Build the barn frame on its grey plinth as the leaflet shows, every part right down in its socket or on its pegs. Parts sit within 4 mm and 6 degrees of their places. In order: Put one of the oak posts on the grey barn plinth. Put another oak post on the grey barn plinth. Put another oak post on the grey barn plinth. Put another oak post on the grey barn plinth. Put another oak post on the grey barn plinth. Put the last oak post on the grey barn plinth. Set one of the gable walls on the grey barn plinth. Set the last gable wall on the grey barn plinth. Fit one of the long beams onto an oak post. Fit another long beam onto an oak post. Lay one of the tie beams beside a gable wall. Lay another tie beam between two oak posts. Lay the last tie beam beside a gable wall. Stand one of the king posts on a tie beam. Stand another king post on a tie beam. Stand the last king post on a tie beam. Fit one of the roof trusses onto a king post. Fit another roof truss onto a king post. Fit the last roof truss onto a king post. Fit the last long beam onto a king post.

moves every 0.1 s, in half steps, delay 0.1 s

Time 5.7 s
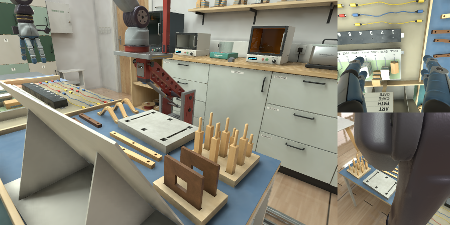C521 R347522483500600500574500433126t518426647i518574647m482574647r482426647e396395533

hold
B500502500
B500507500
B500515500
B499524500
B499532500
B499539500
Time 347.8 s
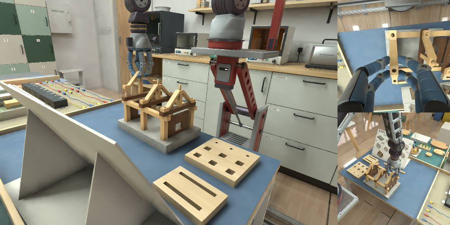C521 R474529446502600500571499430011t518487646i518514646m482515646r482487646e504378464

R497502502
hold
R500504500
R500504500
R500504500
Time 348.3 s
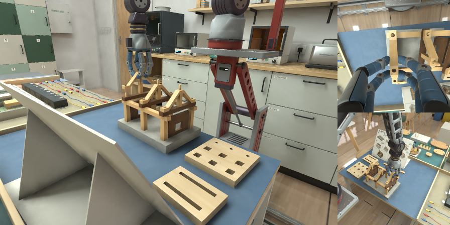C521 R473529447502600500571499430011t518487646i518514646m482515646r482487646e504379464

R498502501
R500504500
R500504500
R500504500
R501504502
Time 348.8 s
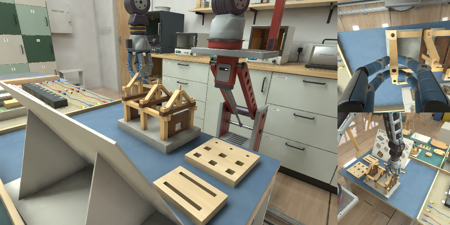C521 R473530447501600500571499430011t518487646i518514646m482515646r482487646e503380464

R500506500
R501506502
R500506500
hold
R500504500
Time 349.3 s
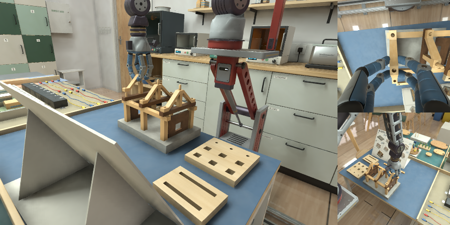C521 R473532447501600500571499430011t518487646i518514646m482515646r482487646e502381464

R500504500
R500506500
hold
R500502500
R500502500
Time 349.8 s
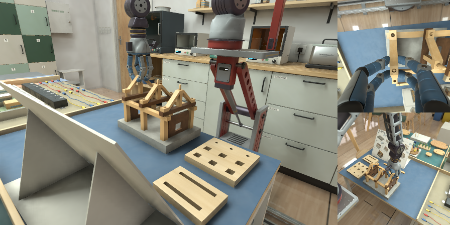C521 R473533447502600500571499430011t518487646i518514646m482515646r482487646e501381463

R500504500
R500504500
R500504500r500534480
R500504500
R500504500
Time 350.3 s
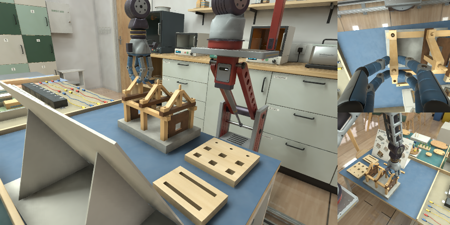C521 R473534447502600500571499430011t518487646i518514646m482515646r482487646e501382463

R500504500
R500506500
hold
R500504500
R500504500
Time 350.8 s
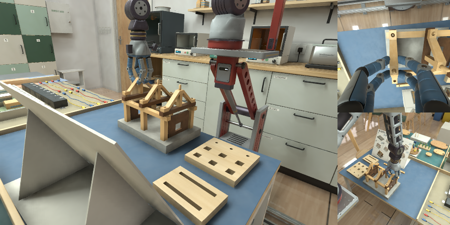C521 R473535447501600500571499430011t518487646i518514646m482515646r482487646e500383462

R500506500
hold
R500504500
R500504500
R500506500
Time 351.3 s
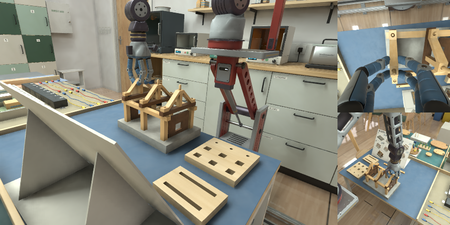C521 R473536447502600500571499430011t518487646i518514646m482515646r482487646e499384462

R500504500
R500504500
R500504500
R500504500
hold
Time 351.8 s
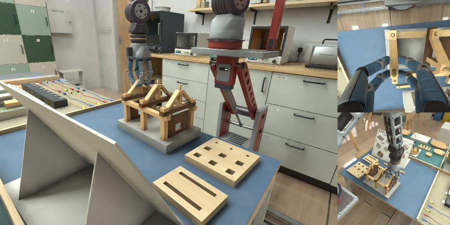C521 R473537447501600500571499430011t518487646i518514646m482515645r482487646e499385462

R500504500
R500506500
R500508500
R500500500
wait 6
R500502500
R500504500
hold
R500504500
hold
hold
hold
R500500500
hold
hold
hold
R500500500
hold
hold
hold
Rt500518491i500472485m500474487r500525488
Rt500505498i500491497m500492497r500508497
Rt500499500i500500501m500500501r500500501
Ri500501500m500501500r500499500
hold
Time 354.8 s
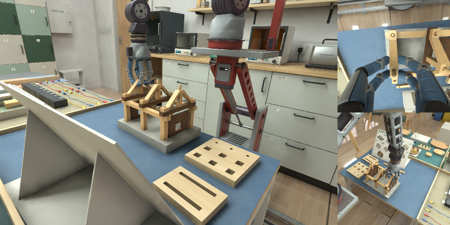C521 R473537447501600500571499430014t518485646i518515647m482516646r482486647e499385462

Rt500500499i500500499m500500499r500500499
Rt500497499i500502499m500502499r500498499
Rt500494500i500506500m500506500r500493500
Rt500493501i500507500m500507501r500492500
Rt500496501i500504500m500505501r500495500
Rm500501501r500498500
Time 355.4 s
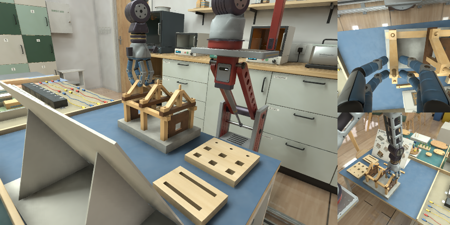C521 R473537447502600500571499430025t518480646i518521647m482521646r482480646e499385462

hold
hold
R500478500
R502454499
R501434494
R499432488500502500500
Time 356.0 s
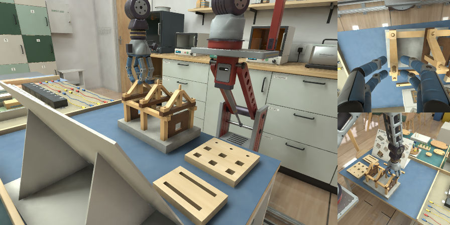C521 R474533447501600500571499430028t518478646i518522646m482522647r482478646e501381463

R495448474500514500500
R492472458500528500500
R491494446502536499500
R490504442500538500500
R490508439500536500500
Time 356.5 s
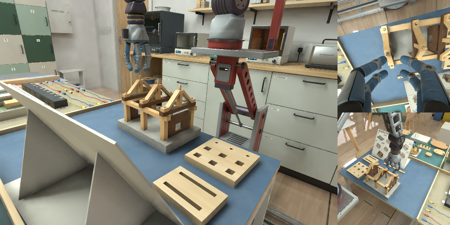C521 R472522439501600500558499419028t518478646i518522646m482522647r482478646e509376463

R492508438500536500500
R490506439500536500500
R489506440500538500500
R489504437498538501500
R489506437498536501500
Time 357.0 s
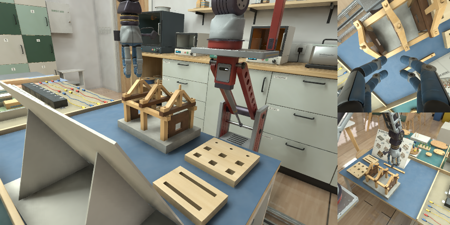C521 R470524423501600500529500404028t518478646i518522646m482522647r482478646e508381454

R490506439500536500500
R490506439500536500500
R492504438500536500500
R490504439500536500500
R490504439498536501500
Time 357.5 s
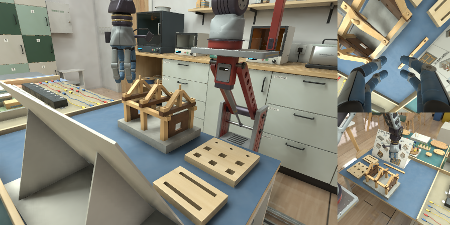C521 R467525407501600500496500400028t518478646i518522646m482522647r482478646e508387445

R490506439498538501500
R490508439500538500500
R490508442500536500500
R490508442500536500500
R490508442498536501500
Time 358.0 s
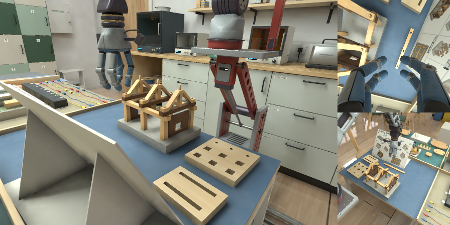C521 R465527391501600500463500407028t518478646i518522646m482522647r482478646e508394438

R491512443501536502500
R494516447501534502500
R496538460500524500500
R498560478498512501500
R498580491498504501500
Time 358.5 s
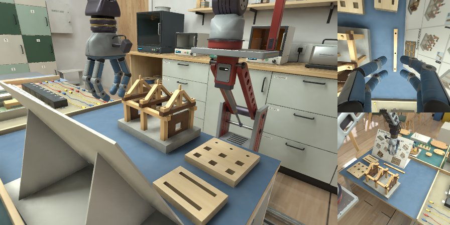C521 R463531378500600501438501422028t518478646i518522646m482522647r482478646e508404430

R498590497
R497598500
R499600498
R500600500
R500594500
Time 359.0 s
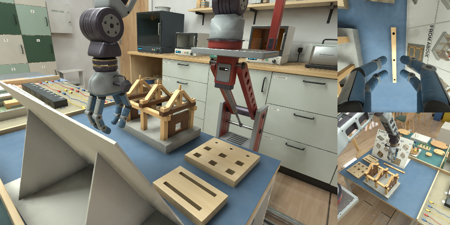C521 R462554376500600501436501423028t518478646i518522646m482522647r482478646e503421424

R500574500
R500552500
R500526500
R500510500
hold
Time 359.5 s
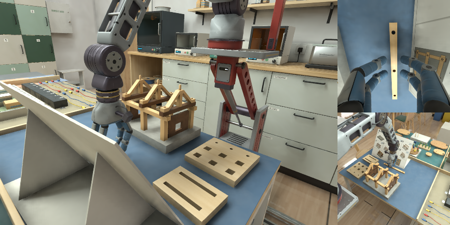C521 R462572377500600501436500423028t518478646i518522646m482522647r482478646e501435421

hold
hold
R502504499500502500500
R505510496
R506512498
R504512499
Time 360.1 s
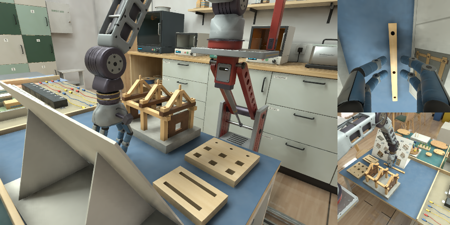C521 R463573376500600500436500423028t518478646i518522646m482522647r482478646e501436421

R503514500
R502514499
R500512500
R498510501
R501510502
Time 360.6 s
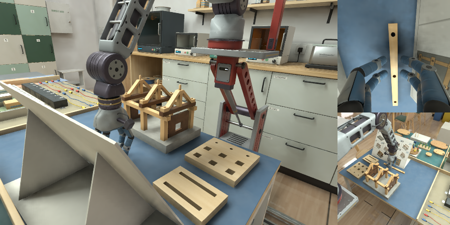C521 R463576376500600500436500423028t518478646i518522646m482522647r482478646e501439420

R501510502
R500508500
R500506500
R500504500
R500504500
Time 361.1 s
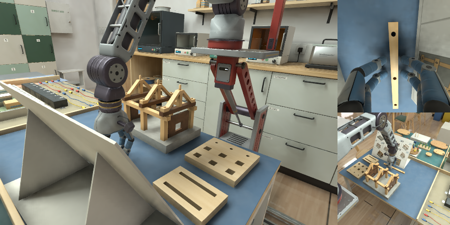C521 R463578376500600500436500423028t518478646i518522646m482522647r482478646e501440420

R499504498
R500504500
hold
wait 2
Rt500502500i500498500m500497500r500502500
Rt500505500i500496500m500494500r500504500
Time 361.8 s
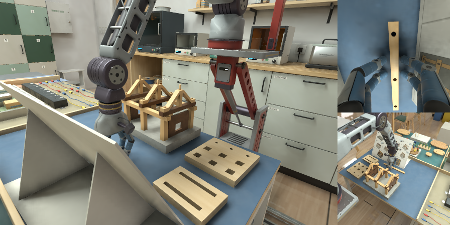C521 R463579376500600500436500423028t518478646i518522646m482522647r482478646e501441420

Ri500496500r500504500
Rt500505500i500496500m500494500r500504500
Rt500505500i500496500m500494500r500504500
Rt500505500i500496500m500494500r500504500
Rt500499500i500496500m500499499r500504500
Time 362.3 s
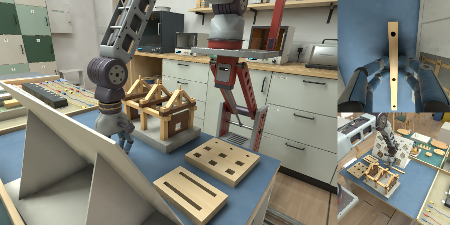C521 R463579376500600500436500423016t518485647i518517646m482515647r482483646e501441420

Rt500505498i500493497m500491496r500507497
R502502499t500516493i500478490m500476488r500522490
Rt500526487i500468482m500465480r500533481
Rt500527486i500466480m500463478r500536479
Ri500466480
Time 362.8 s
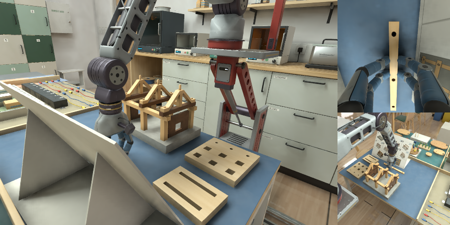C521 R463579376500600500436500423012t519487646i518514646m482513646r482485646e501441420

Rt500525486
Rr500534480
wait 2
R500496500
R500492500
R500488500
R500486500
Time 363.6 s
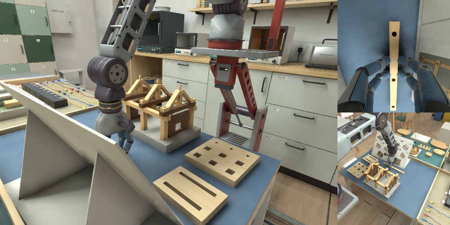C521 R463578376500600500436500423011t519487646i518515646m482513646r482486646e501441420

R500484500
R500480500
R500464500
R500446500
R502426499
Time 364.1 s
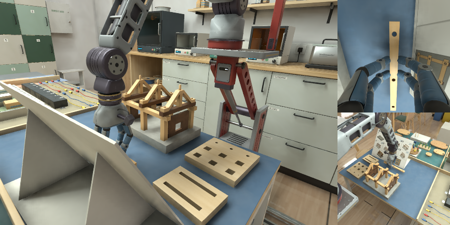C521 R463571376500600500436500423011t519487646i518515646m482513646r482486646e501436421

R502414499
R499404498
R497404500
R498402501
R500402503
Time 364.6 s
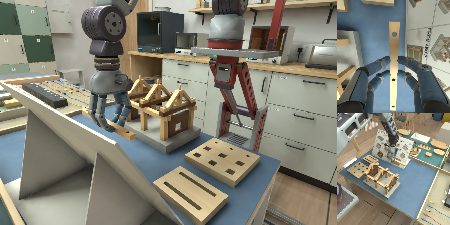C521 R463548376500600500436500423011t519487646i518515646m482513646r482486646e504418424

R498400504
R499404506
R507414512
R519428524
R535446544
